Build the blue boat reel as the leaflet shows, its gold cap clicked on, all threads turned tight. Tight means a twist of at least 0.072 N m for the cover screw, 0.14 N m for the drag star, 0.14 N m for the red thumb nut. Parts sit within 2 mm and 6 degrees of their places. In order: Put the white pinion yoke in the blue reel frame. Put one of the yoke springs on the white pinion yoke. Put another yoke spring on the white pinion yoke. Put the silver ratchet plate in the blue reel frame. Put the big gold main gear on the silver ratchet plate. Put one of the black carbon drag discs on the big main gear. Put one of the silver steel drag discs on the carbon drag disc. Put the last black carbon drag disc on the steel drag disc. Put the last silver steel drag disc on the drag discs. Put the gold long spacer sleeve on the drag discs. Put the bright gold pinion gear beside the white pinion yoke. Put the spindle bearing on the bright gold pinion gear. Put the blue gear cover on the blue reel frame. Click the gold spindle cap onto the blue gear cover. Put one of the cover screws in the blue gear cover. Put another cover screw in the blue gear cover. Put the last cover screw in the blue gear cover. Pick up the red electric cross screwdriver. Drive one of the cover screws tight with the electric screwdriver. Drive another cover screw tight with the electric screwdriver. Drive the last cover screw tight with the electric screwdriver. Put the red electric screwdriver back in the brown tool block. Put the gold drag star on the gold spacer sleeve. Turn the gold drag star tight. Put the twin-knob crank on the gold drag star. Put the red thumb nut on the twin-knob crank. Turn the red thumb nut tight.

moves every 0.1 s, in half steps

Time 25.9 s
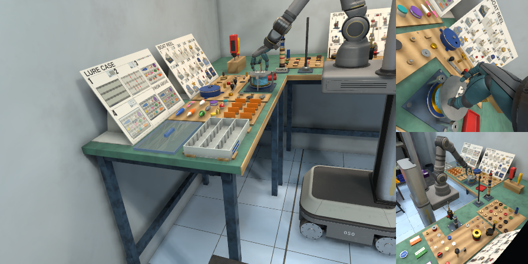C524 R568572586504599511413498549032t513508605i513569606m505537560e650475572

hold
hold
Ri500501500
hold
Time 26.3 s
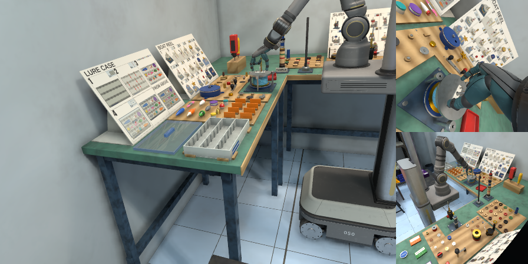C524 R569573590504599512411498546037t513506605i513573605m505537562e650475573

hold
R499498484498504501500
R495496460497508502500
R492494438495512503500
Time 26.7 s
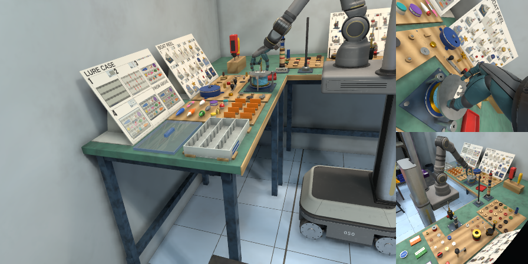C524 R569572589504599512412498547037t513505605i513573606m505537562e650475573

R491494426492516503500
R488506409491522504500
R488522390487528506500
R486548376487532509500
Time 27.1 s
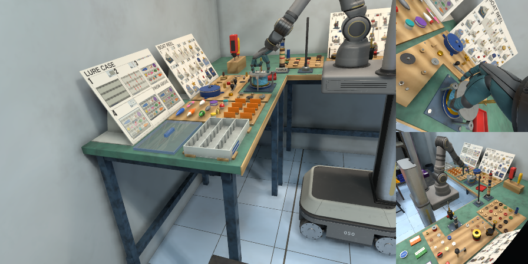C524 R567573575503600507417499556037t513505605i513573606m505537562e647475571

R485568379487534509500
R488578397490532510500
R489578423491524508500
R493560451495516506500
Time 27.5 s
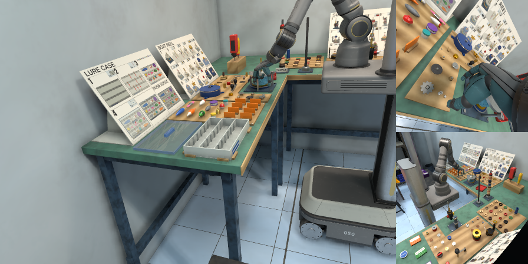C524 R565584559499600501428499570037t513505605i513573606m505537562e634482568

hold
R499516491
hold
hold
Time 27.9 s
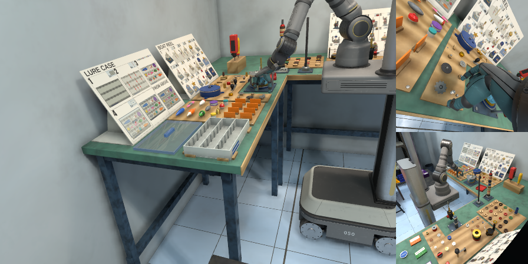C524 R565589555498600500431499572037t513505605i513573606m505537562e630485567

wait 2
Rt500499500i500502500m500500502
Rt500495500i502506500m499501512
Rt500490500i505511500m498515532
Rt500489500i505512499m499541540
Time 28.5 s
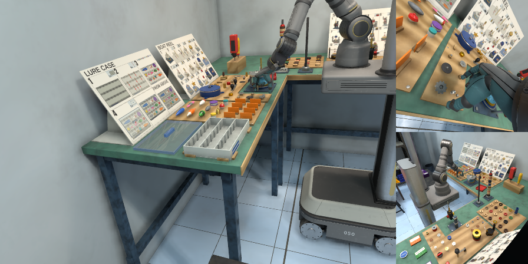C524 R565589555498600500431499572045t513501605i515579606m505537575e630485567

Rt500491499i505507499m501550530
Rt500493498i503504499m502541513
Ri502503500m501518501
Rt500497499m500508499
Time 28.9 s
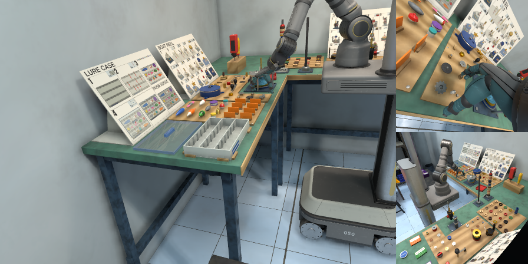C524 R565589555498600500431499572081t513491603i519588605m505587606e630485567

Rm500503500
Rt500503501i500499500m500499500
R501500502t500512501i500495500m500491500
R504502502t500517501i500490500m500488500
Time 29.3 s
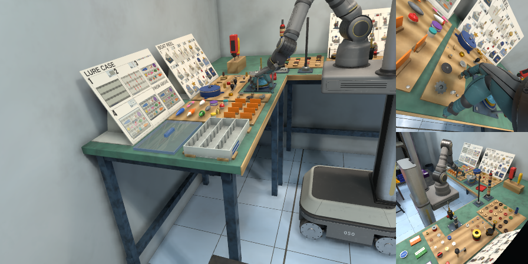C524 R565589555498600500431499572080t513493604i520585606m505586605e630485567

R504506502i500491500m500488500
R504508502t500512500m500488500
R502510503t500513500i501493499m500488500
R502510503500502500500t500514500i501491499m500488500
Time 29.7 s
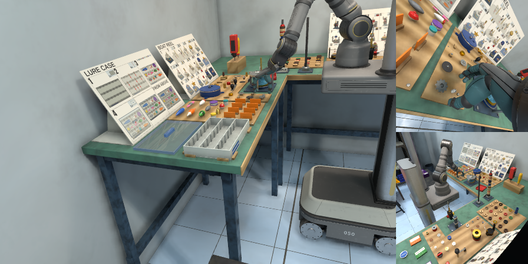C524 R565590555498600500431499572050t513510604i520575606m505571605e629485566

R502510503t500512500i500490500m500488500
R504510502t500503500i500489500m500489500
R503510501t500502500i500489500m500495500
R503510501t500502500i500494500m500496500
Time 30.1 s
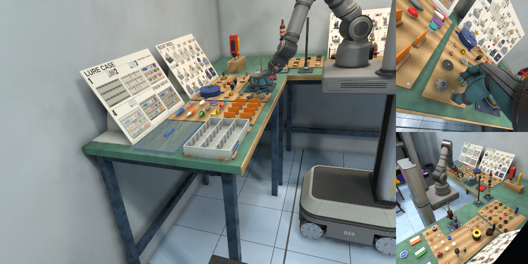C524 R566591556498600500431499573028t513519605i520561606m505558605e628486566

R501510502t500499500i500499500m500499500
R501508502t500504499i500499499m500496499
Rt500502500i500498500m500499500
R499504503t500504499m500498499
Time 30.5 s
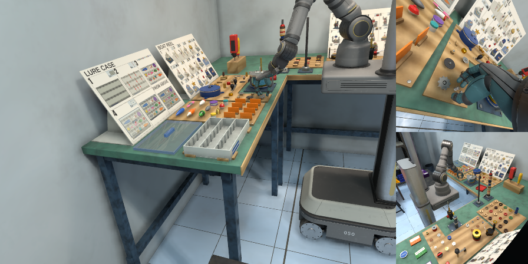C524 R566593556498600500431499573023t513522604i520558605m505555605e627486566

Rt500504500i500497500
Rt500499500i500499500m500501500
Rt500499501
R500500500t500501500i500496500m500498501
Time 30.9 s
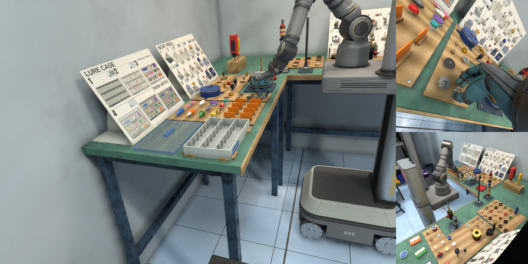C524 R566593556498600500431499573021t513523604i520556605m505556605e627487566

Rt500504500i500495500m500496500
Rt500505500i500495500m500496500
Rt500504500i500495500m500495500
Rt500504500i500495500m500496500
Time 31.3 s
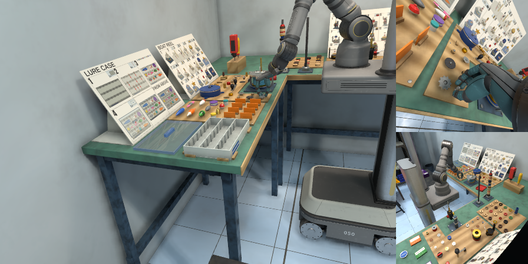C524 R566593555498600500431499573011t513527604i520550605m505551605e627487566

Rt500504500i500495500m500496500
Rt500504500i500494500m500495500
Rt500504500i500494500
Rt500504500m500495500
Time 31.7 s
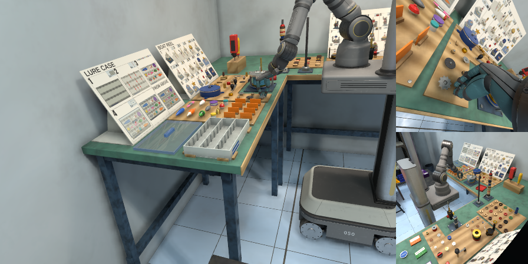C524 R566593555498600500431499573002t513531605i521545606m505546605e627487566

Rt500501500i499498500m500499500
Rt500505498i499498498m500498498
Ri499498498
Rt500507498i499496499m500496499
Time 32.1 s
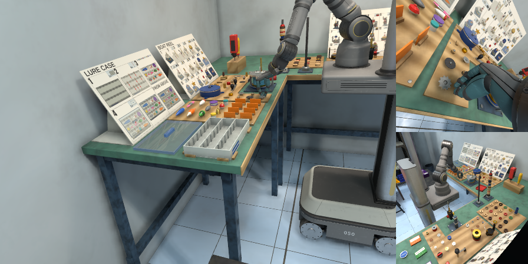C524 R566593555498600500431499573000t513532604i520543605m505546605e627487566

Rm500496499
hold
hold
hold
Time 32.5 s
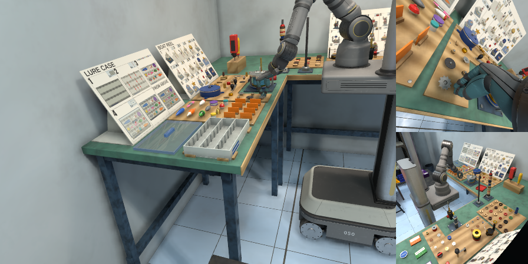C524 R566593555498600500431499573000t513533604i520542605m505546606e627487566

R501474512498504501500
R501448526498510501500
R502422552500522500500
R503412578500534500500
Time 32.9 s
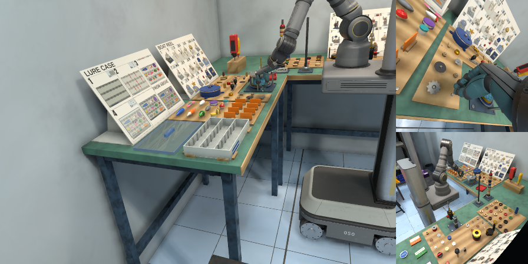C524 R566586560497600500436498577000t513533604i520541605m505546606e631484567

R502408598500544500500i500499499
R501408608500548500500
R503412614500550500500
R502420620499550498500i500501500
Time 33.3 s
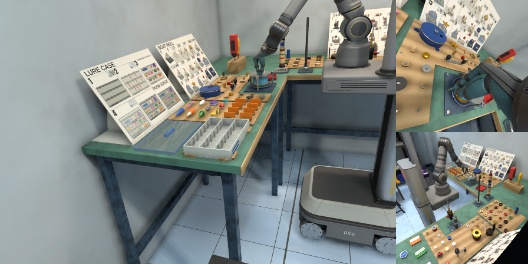C524 R566572577497600500458498591000t512532604i519539605m505546606e640478570

R504444626499550498500
R502472624500546500500i501503501
R504504601502538499500e481512530
R502526571502526499500
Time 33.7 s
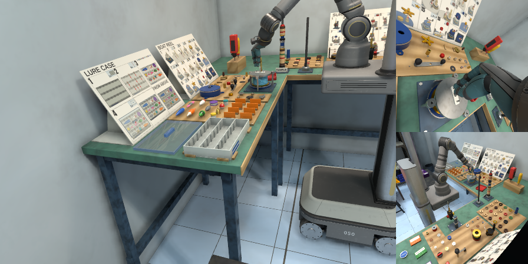C524 R568568594497600500480499598000t512533604i520541605m505546606e642478573

R501528540502516499500
hold
hold
hold
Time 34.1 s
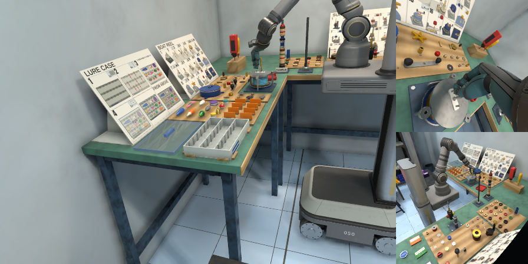C524 R568571598498600501485499599000t512533604i520541605m505546606e639480576

hold
R500500500
R499502498
R501504497
R501504497
R502504499
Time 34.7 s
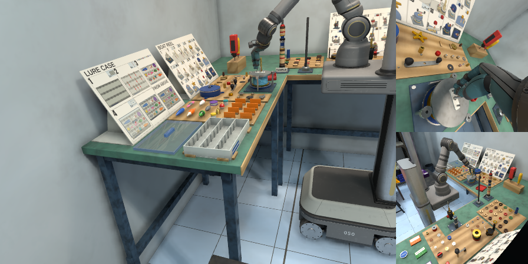C524 R568571597498600501485498599000t512533604i520541605m505546606e639480576

R500504500
R500504500
R500504500
R500504500
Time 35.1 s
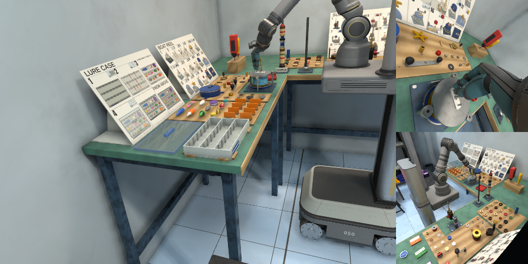C524 R568572597498600501485498599000t512533604i520541605m505546606e638480576

R500506500t501506498i500501500m500495497
hold
R500500500
hold
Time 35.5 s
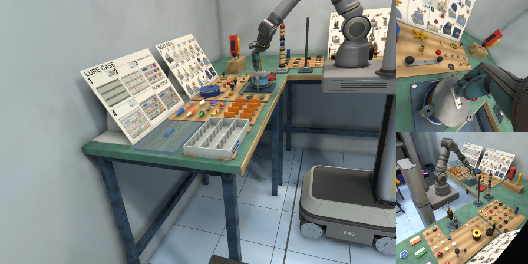C524 R568573597498600501485498599000t513533604i520541605m505546605e638480576

hold
hold
R498498501
hold
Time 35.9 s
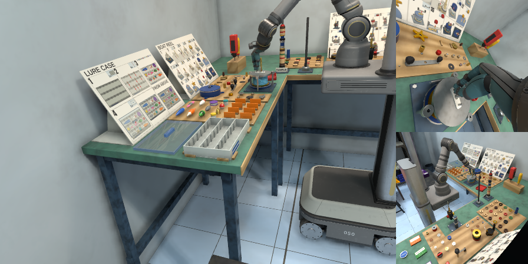C524 R568572597498600501485498599000t513533604i520541605m505547605e638480576

hold
R499498503498500501500
hold
hold
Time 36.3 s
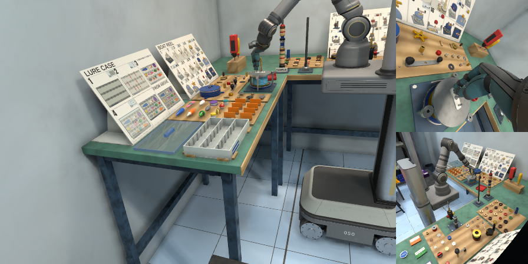C524 R568572597497600501485499599000t513533604i520541605m506546605e638480576

R502502503
hold
R501502504
R498500504
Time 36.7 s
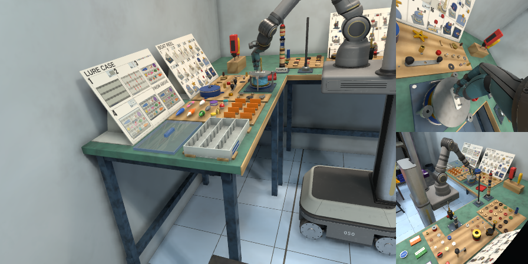C524 R568573597497600501485499599000t513533604i520541605m506546605e638480576

R497500502
hold
R497500499
R499500498
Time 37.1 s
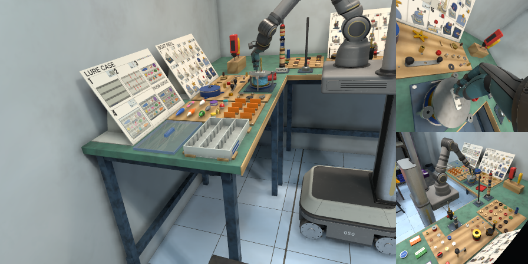C524 R568573597497600501485499599000t513533604i520541605m506546605e638480576

hold
R501500497
R502500499
hold
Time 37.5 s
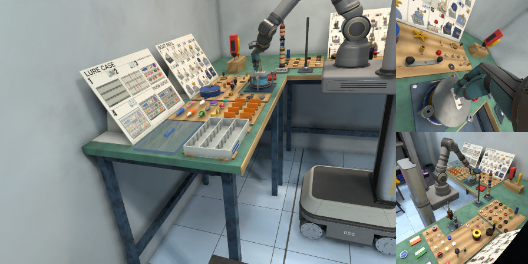C524 R568573597497600501485499599000t513533604i520541605m506547605e638480576

R501500502
hold
R499502503
hold
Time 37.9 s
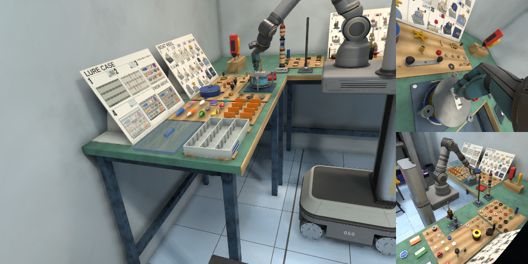C524 R568573597497600501485499599000t513533604i520541605m506546605e638480576

hold
R498502501
hold
hold
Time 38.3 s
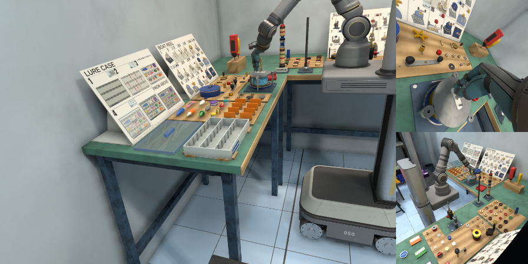C524 R568573597497600501485499599000t513533604i520541605m506546605e638480576

hold
hold
R501508502
R501514502t501504499m500496499
R501516502t500501500i500501500m500499500
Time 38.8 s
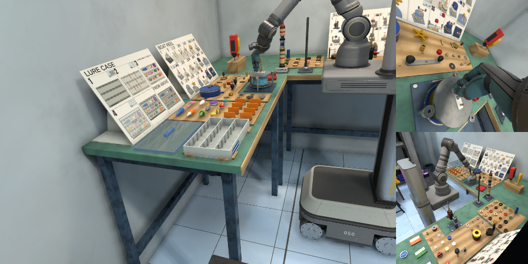C524 R568574597497600501485499599000t513533604i520541605m506547606e637480576

Rt500499500m500501500
Rt500499500
Rt500498500i500503501m500502500
Rt500498500i501505502m500503500
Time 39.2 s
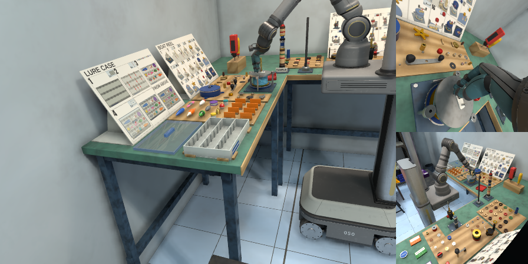C524 R568575597497600501485499599001t513530605i519540605m505548605e637481576

Rt500495500i501510501m500506500
Ri501514501m500507500
Rt500498500i500512498
Ri500510499m500501500
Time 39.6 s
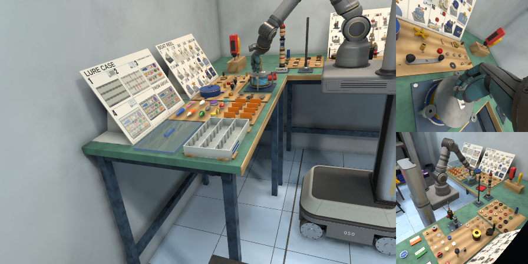C524 R568575597497600501485499599014t512527605i520552605m505554605e637481576

Ri500502500m500498500
Ri500499501
Ri500497501m500498500
hold
hold
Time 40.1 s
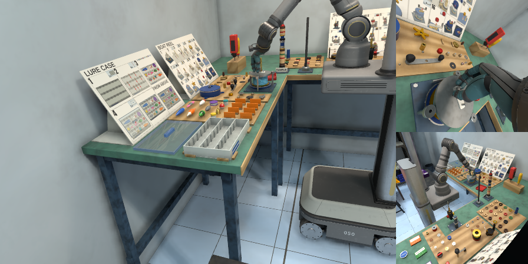C524 R568575597497600501485499599012t512527605i520552606m505552605e637481576

hold
R499470503
R497442509t500497500i500502500m500502500
R492420537500496500500t500495500i500505500m500505500
R486422572500490500500
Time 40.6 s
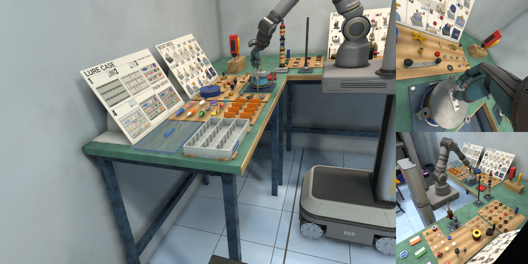C524 R567569599497600501485499599016t512525605i520553605m505553605e640479576

R480452606500484500500
R478488627500482500500
R476528632500482500500
R475556631501482502500
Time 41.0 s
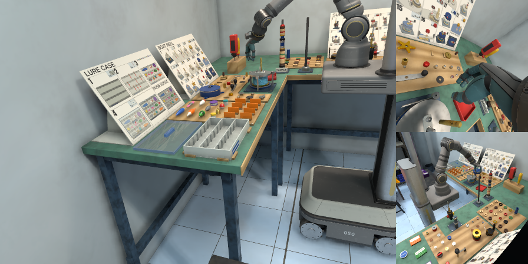C524 R564564616497600500476499597022t512522605i520557606m505557605e641479580

R479576626501482502500
R481586622501480502500
R481592617499480503500
R483592611499482503500
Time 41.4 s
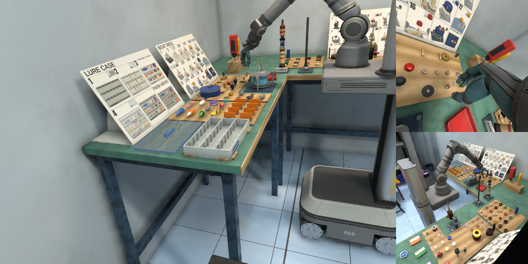C524 R561576635497600500467499594022t512522605i520557606m505557605e634486589

R485586592501486502500e464560561
R490574567501488502500e472552548
R494550541e483536531
R497528521e490520514
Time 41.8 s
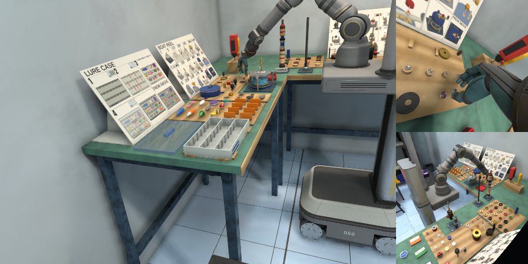C524 R559588647497600500460499592022t512522605i520557606m505557605e630494598

hold
R499504503500500500500
hold
hold
hold
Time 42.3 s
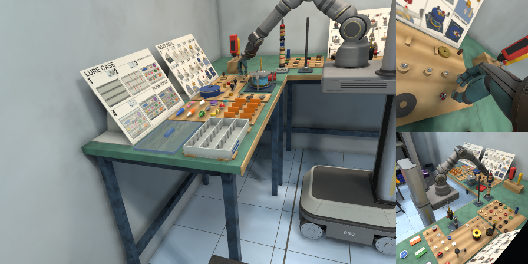C524 R558590648497600500460499592022t512522605i520557606m505557605e629496598

hold
hold
R500498500
hold
R499498498
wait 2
R511472505
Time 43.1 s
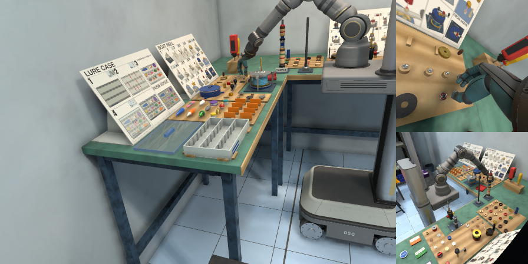C524 R558590648497600500460499592022t512522605i520557606m505557605e629495598

R522446511
R538432520
R547436523
R540456519
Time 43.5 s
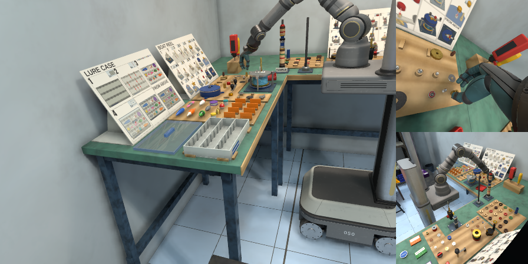C524 R563581650497600500460499592022t512522605i520557606m505557605e635490597

hold
hold
hold
hold
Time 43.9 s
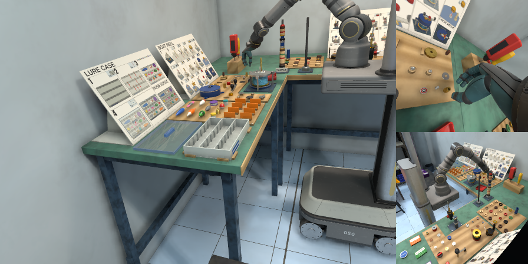C524 R566578651497600500460499592022t512522605i520557606m505557605e637488597

R488502496500482500500
R476506490500462500500
R472518488500434500500
R475530488500414500500
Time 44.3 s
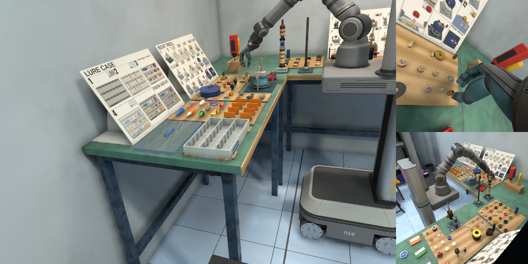C524 R562580649497600499441499581022t512522605i520557606m505557605e638489599

R479542490500400500500
R483544492499398503500
R483540497499410503500
R486534500499430506500
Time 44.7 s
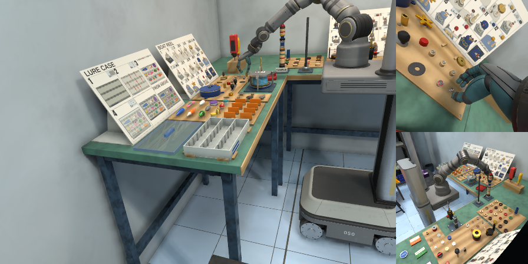C524 R559587647499600498409500542022t512522605i520557606m505557605e647498615

R489522502499456506500
hold
hold
R500502500
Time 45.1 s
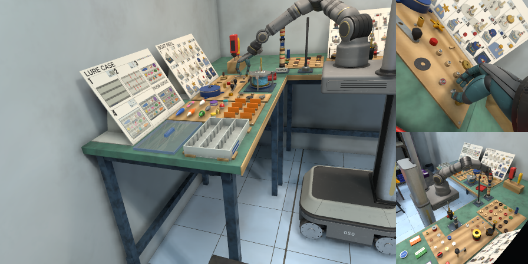C524 R558589647498600497404499529022t512522605i520557606m505557605e652507623

R500500500500498500500
hold
hold
hold
R500514500
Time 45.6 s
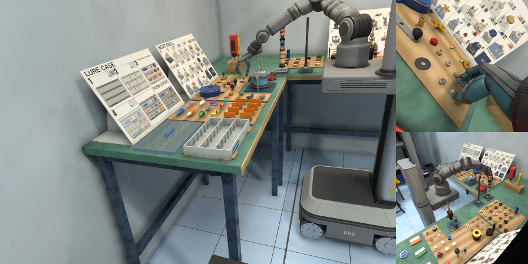C524 R558589647498600497404499528022t512522605i520557606m505557605e652507623

R503526501500502500500t500504500i500497500m500497500
R503526501t500506500i500494500m500495500
Rt500506500
Rt500506500i500494500m500495500
